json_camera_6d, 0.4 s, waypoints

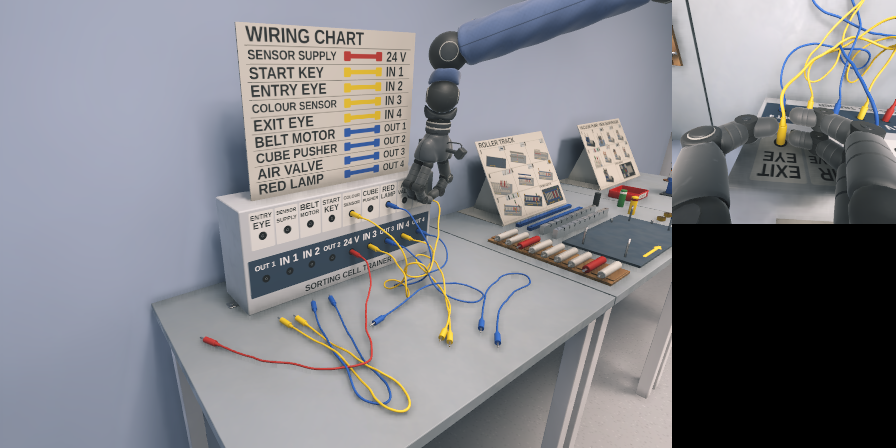R 242 -64 1053, -4 91 41, -79 23 -57, 11, tips 0 -18 158, 15 15 160, -15 16 160. Base. Camera 493, -1 -93 -36
{"arm": {"position": [0.242, -0.064, 1.053], "rotation": [0.613, 0.349, -0.709, -0.789, 0.226, -0.572], "gripper": 0.011, "thumb": [0.000, -0.018, 0.158], "index": [0.015, 0.015, 0.160], "middle": [-0.015, 0.016, 0.160]}, "base": [0.000, 0.000, 0.000]}

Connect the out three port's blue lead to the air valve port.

{"arm": {"position": [0.237, -0.077, 1.032], "rotation": [0.672, 0.326, -0.665, -0.740, 0.249, -0.625], "gripper": 0.015, "thumb": [0.000, -0.019, 0.159], "index": [0.015, 0.019, 0.160], "middle": [-0.015, 0.018, 0.160]}, "base": [0.000, 0.000, -0.001]}
